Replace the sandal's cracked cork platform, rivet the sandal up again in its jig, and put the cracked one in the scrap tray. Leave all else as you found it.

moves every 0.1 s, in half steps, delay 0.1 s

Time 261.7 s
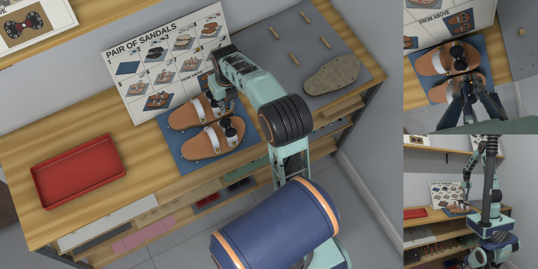C567 R505826412499600500591500542012e535709345

R439504468
R441512469
R454530476
R471546485
R485546494
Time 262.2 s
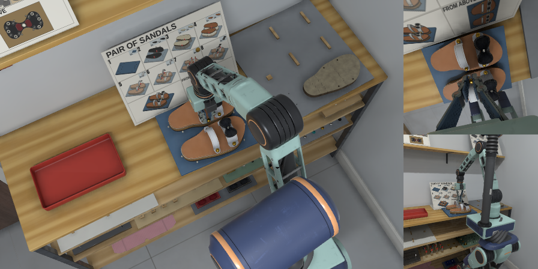C567 R490831405500600500591500542012e530710345

R496536499
R499518502
hold
R500500500
hold
hold
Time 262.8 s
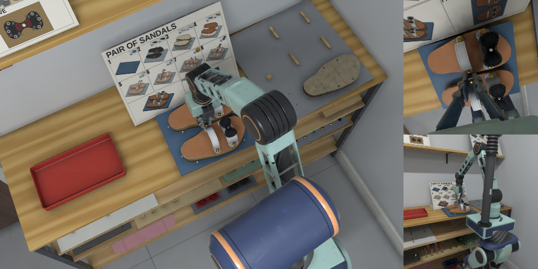C567 R489837405499600500591501542012e527712349

R501500498
R501502496
R499502494
R499504494
R499504494
R499504497
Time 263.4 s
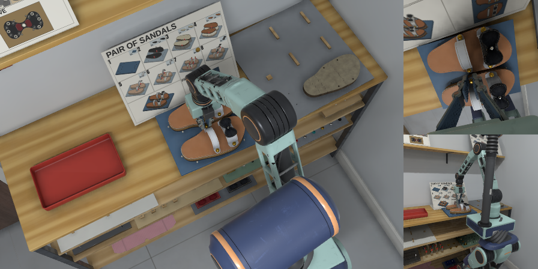C567 R489838404499600500591501542012e527712348

hold
R500502500
hold
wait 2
R501500498
R502500497
